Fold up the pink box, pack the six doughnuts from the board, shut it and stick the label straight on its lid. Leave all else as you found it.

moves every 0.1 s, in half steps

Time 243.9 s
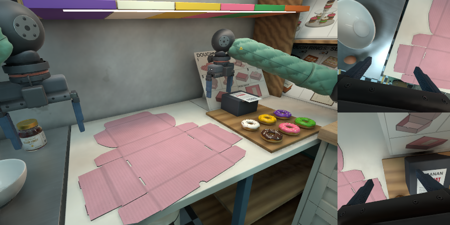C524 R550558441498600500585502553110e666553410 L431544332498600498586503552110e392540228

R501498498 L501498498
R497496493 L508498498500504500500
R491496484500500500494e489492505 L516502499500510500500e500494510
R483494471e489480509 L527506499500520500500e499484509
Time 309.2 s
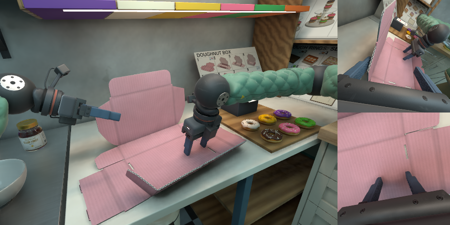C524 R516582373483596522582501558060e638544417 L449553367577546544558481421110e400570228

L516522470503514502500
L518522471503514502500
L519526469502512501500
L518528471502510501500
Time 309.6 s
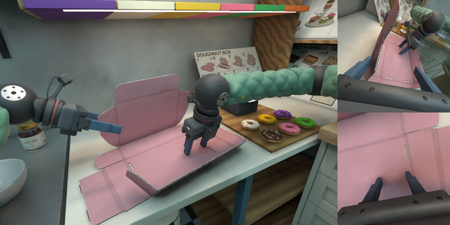C524 R516582373483596522582501558060e638544417 L452558362580547538550484415110e400572224

L518528471502508501500
L517530473502508501500
L517526475499508502500
L516524480e501506491
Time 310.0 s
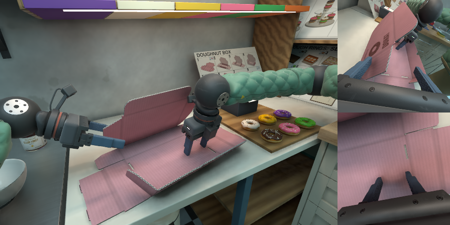C524 R516582373483596522582501558060e638544417 L455564357581547535546485412110e401575220

L513518485498504499500
L508512488
L507506493
hold
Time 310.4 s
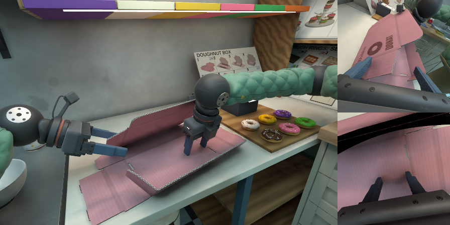C524 R516582373483596522582501558060e638544417 L457567354582546533544485412110e401575217

hold
hold
L498500506502500501496
L495502514505498503488
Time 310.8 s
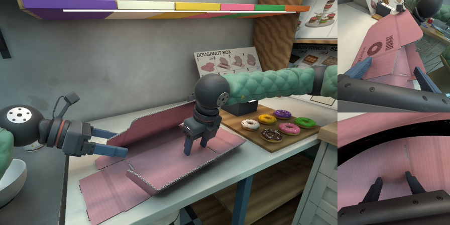C524 R516582373483596522582501558060e638544417 L456568355582547533544486412110e402575218

L492506522508496506500
L491508528512494508492
L490508532512494508500
L489510534512494508490
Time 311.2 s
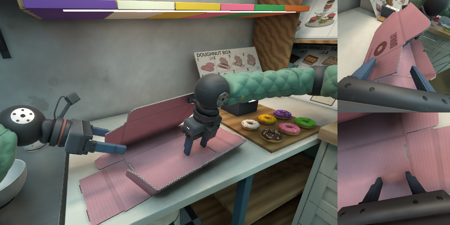C524 R516582373483596522582501558060e638544417 L454569360578548540548494412090e402577220

L487510533512494508500
L487510533512494508482e503508517
L487512533512494508500
L486514534513494506481
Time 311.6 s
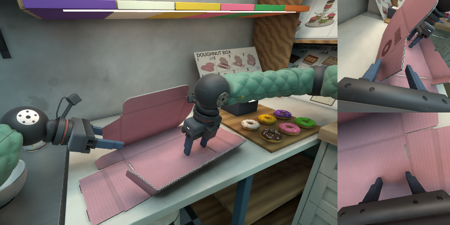C524 R516582373483596522582501558060e638545417 L451571367574548547552505414063e403578222

L485516536513494506500
L484514537512494508486
L486514534512496508500
L488512531510496507492
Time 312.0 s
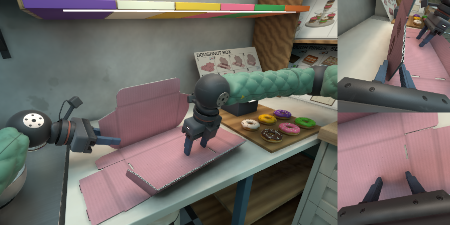C524 R516582373483596522582501558060e638545417 L447573373570547553554514417030e404581225

L492510522507496505500
L494506515505496503500
L497502508
hold
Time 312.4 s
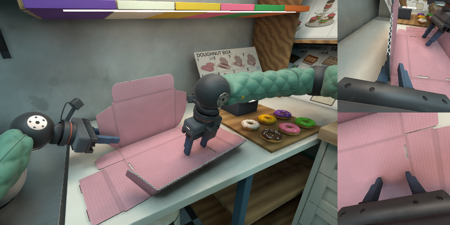C524 R516582373483596522582501558060e638545417 L445575377567546558555520419022e405583226

hold
L500502500500500500478
hold
hold
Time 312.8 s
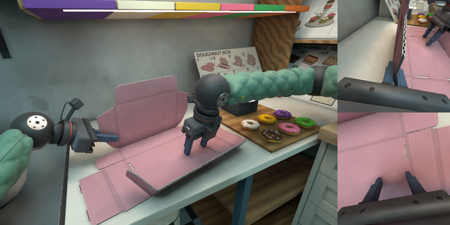C524 R516582373483596522582501558060e638545417 L445575377567546558555520419006e405583227

L502502501
hold
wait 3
Le493484500
Le481462496
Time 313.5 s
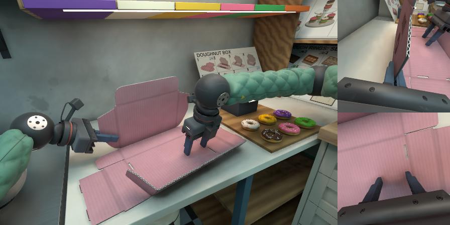C524 R516582373483596522582501558060e638545417 L445576377568546557555519419002e405582226

Le476448496
Le477446494
Le479444495
Le480448498
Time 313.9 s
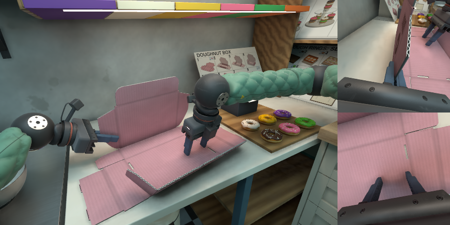C524 R516582373483596522582501557060e638544417 L445575378568546557555519419002e399570224

R503528499 Le483450500
Le483450503
Le485448504
R503530499 Le487452505
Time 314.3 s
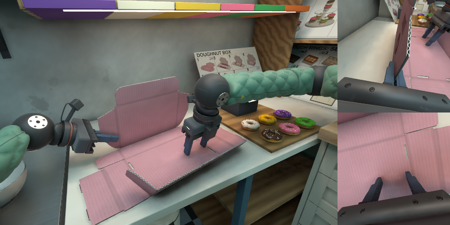C524 R516582373483596522582501557060e638545417 L445575378568546558556519419002e396559223

Le488452506
Le488456506
Le490454508
Le492456509
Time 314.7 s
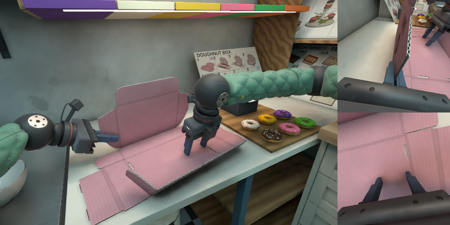C524 R516582373483596522582501557060e638545417 L445575378568546558556520419002e393549223

Le493454510
Le493458510
hold
hold
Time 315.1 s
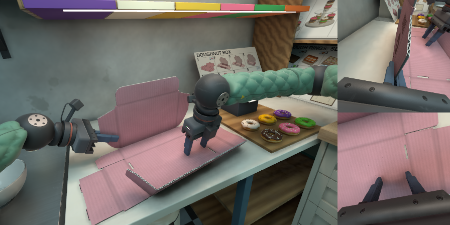C524 R516582373483596522582501557060e638544417 L445575378568545558556520419002e392541224

hold
L501494498
L501490498
L504486498
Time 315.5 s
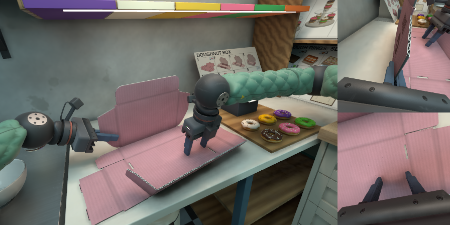C524 R516582373483596522582501557060e638544417 L445575378568546558555520419002e392541224

L504482498e498488506
L505478496
L506472495
L507470490
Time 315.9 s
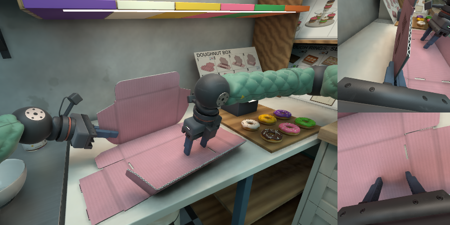C524 R516582373483596522582501557060e638544417 L446570377568546558556519419002e391538223

L509468487
L511470484
L513472482
L514476480
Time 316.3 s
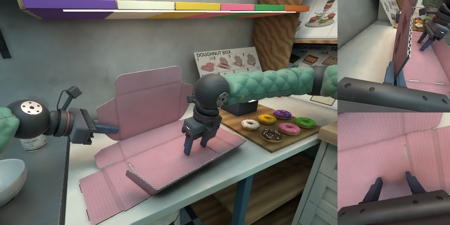C524 R516582373483596522582501557060e638544417 L448565373567546558556520419002e391536220

L515476479
L515478479
L516480477e498488492
L518484478
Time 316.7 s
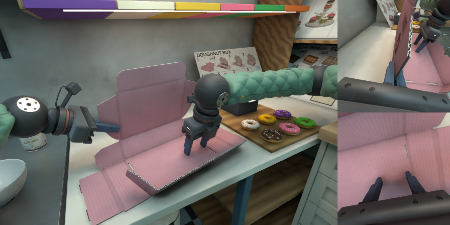C524 R516582373483596522582501558060e638545417 L450562370567546558556520419002e391534217

L517482475
L517484475
L515488479
L514492483
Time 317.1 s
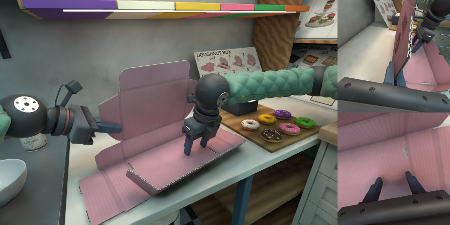C524 R516582373482596521581502558060e638545417 L453560365567547558556521420002e391532213

L512494486
L508494491
hold
hold
L508496491502502501500
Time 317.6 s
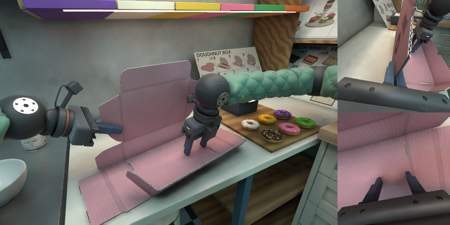C524 R516582373482596521581502559060e638545417 L454560364567547558556521420002e391532212

L513498482505502503500
L517500475508500506500
L520502475508500506500
L521506473507502505500
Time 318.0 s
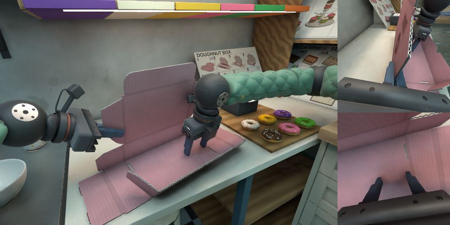C524 R516582373483596522581502559060e638545417 L456560360564545562555529422002e391532207

L522510472505502503500e503502485
L520512475
L516514480497502498500
L512514486493502495500
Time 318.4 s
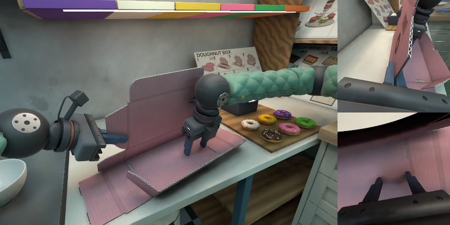C524 R516582373482596522581502559060e638545417 L459562356563545563554533423003e392532203

L510514490492502494500
L506512495
hold
hold
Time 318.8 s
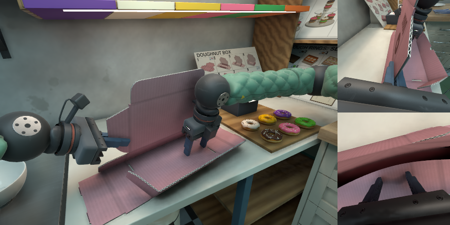C524 R516582373483596522581502559060e638545417 L460563354564545562554529421002e392533203

hold
hold
L504510498495500497500
L506514495492500494500
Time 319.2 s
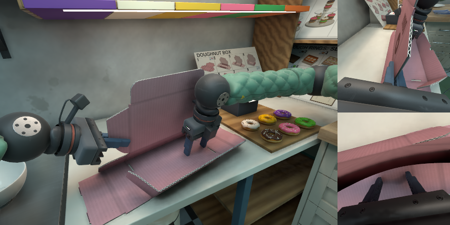C524 R516582373483596522581502558060e638545417 L460564354565545561555528421002e392533203

L508518496488500492500
L505518496486502493500
L504520498486502493500
L504522498487500494500
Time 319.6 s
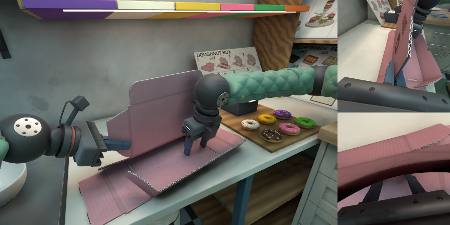C524 R516582373483596522581502558060e638545417 L461566353568546557556519419003e392533204

L503520499489500495500
hold
hold
L503514499498500499500
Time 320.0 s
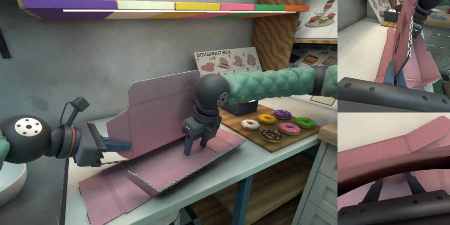C524 R516582373483596522581501558060e638545417 L461567353569547556556515418002e392534205

hold
hold
hold
hold
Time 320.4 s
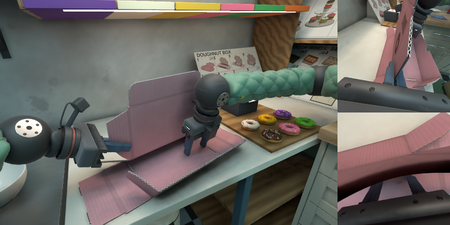C524 R516582373483596522581501558060e638545417 L461567353568547556556515419002e392534204

hold
hold
hold
hold
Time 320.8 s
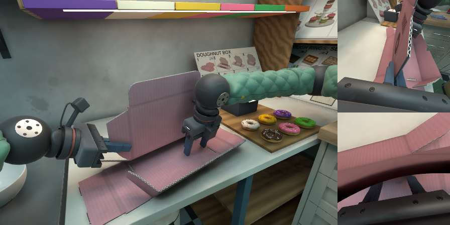C524 R516582373483596522581501558060e638545417 L461567353569547556556515419002e392534204

hold
hold
hold
hold
hold
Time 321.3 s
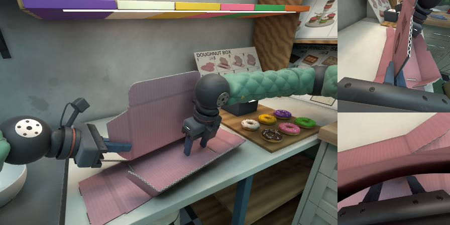C524 R516582373483596522581501558060e638545417 L461567353569547556556515419002e392534204

hold
hold
hold
hold
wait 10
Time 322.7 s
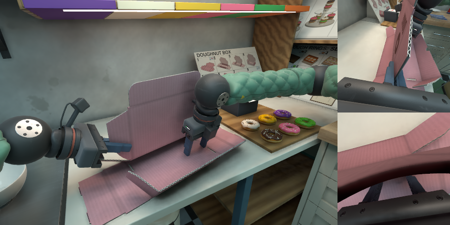C524 R516582373483596522581501558060e638545417 L461567353569547556556515418002e392534204

hold
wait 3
L501502503502500501500
L499496504
L497490508505500503500
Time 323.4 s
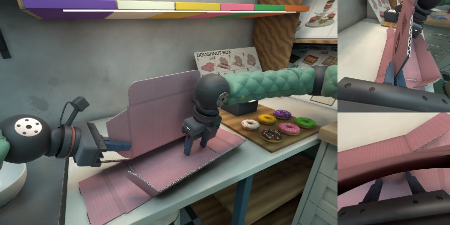C524 R516582373483596522581501558060e638545417 L461566353568547556556516419002e392534204

L495484511507500505500
L493484517e499494516
L491484520
L487484525497500498500
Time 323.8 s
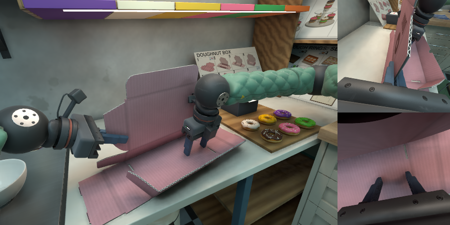C524 R516582373483596522581501558060e638544417 L459562357567546558555520419002e392532206

L484486530493500495500
L483488535487500494500
L483490535484500491500
L484494533484500491500e497498547
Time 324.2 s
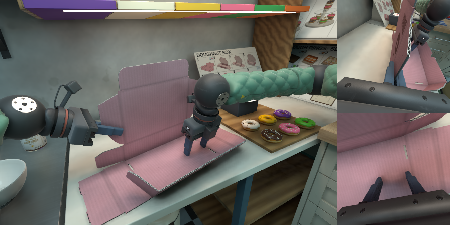C524 R516582373483596522582501558060e638544417 L454561363570547553556509418002e391533213

L486498531484500491500
L489500526484500491500
L494500520487500494500
R503528499 L498500511492498497500
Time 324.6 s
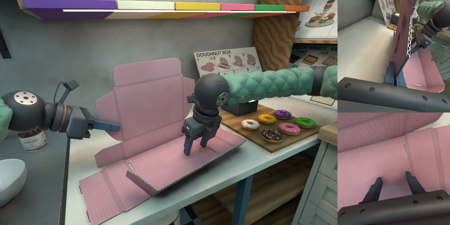C524 R516582373483596522582501557060e638545417 L451562367573547549556498417002e391533219

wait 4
L503494499500500500500
hold
hold
hold
L503498499500500500531
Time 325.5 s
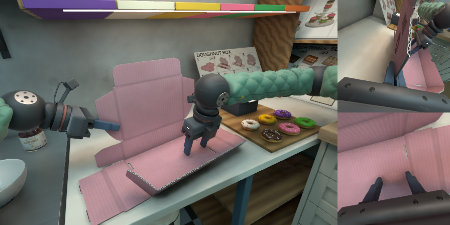C524 R516582373483596522582502557060e638545417 L451562368573547549557497418002e391532219

hold
hold
hold
R503530499
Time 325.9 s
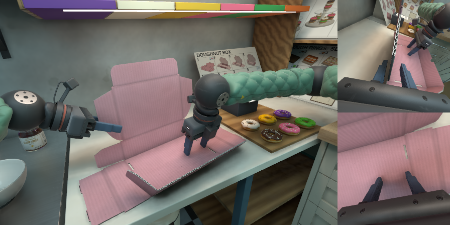C524 R516582373483596522582501557060e638545417 L451561367573547549557497418033e391532219

hold
L502500501500500500522
hold
hold
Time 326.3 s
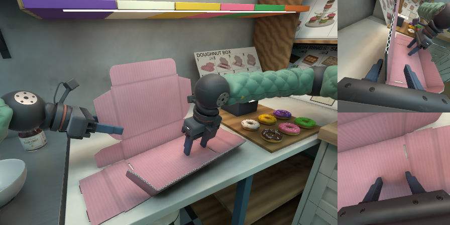C524 R516582373483596522582501557060e638545417 L451562368573547549557497418055e391533219

hold
L498494496500500500505
L486488488501500503500
L469478478501500503504
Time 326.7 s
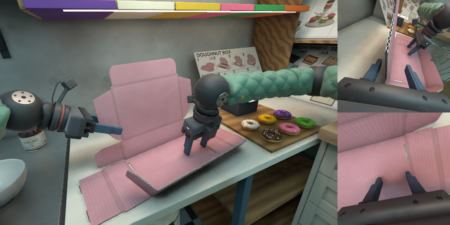C524 R516582373483596522582501557060e638545417 L450561367573548549557497418060e391532218

L449466468
L442460465498498499500e501486464
L449466472493490500500
L464482485488482499500
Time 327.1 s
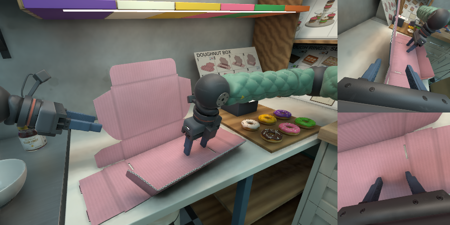C524 R516582373483596522582501557060e638545417 L439554360571549550559496420064e391529209

L477496494486476500500
L487506501484474501505
L489510502483474500500
L490512500483472500500
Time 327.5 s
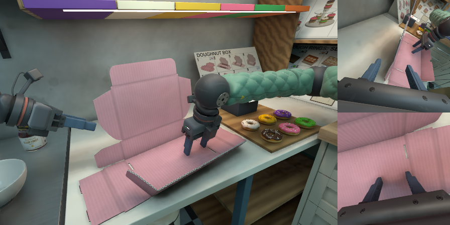C524 R516582373483596522582501557060e638545417 L435554358563554556571489431064e391526205

L488512499483472500497
L488510499483474500500e499480497
L490510500483474500500
L492512502483472500500
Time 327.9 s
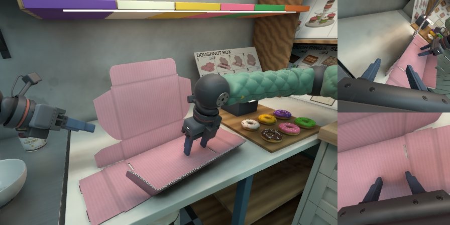C524 R516582373483596522582501557060e638545417 L433557356550562560584480451066e391522203

L492514502484472501500
L490512500484472501500
L489510498483474500500
L489510498483472500500
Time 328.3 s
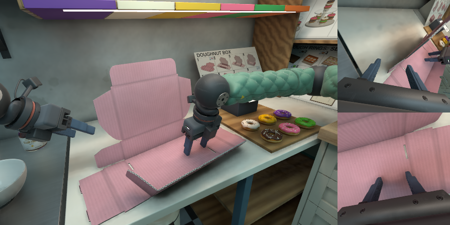C524 R516582373483596522582501557060e638545417 L431560354538569561592475471066e391519203

L488510499483472500500e500478514
L488512499483472500500
L488510499483474500500
L491510499483474500500
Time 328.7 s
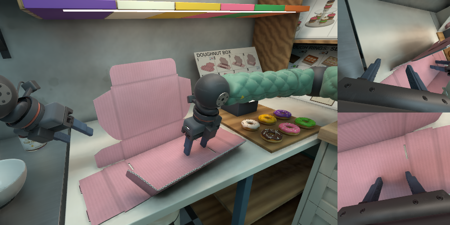C524 R516582373483596522582501557060e638545417 L429562353526576559596473493066e391515204

L491512496482472502500
L491510496482472502500
L489510498483472500500
L489512498483472500500
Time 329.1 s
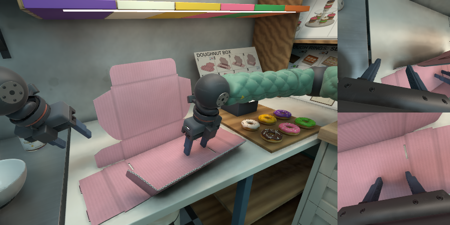C524 R516582373483596522582501557060e638545417 L428563351514584553595473516066e391513208

L491512496483474500500
L491510496484474501500
L491508496484476501500
L492506497487478501500
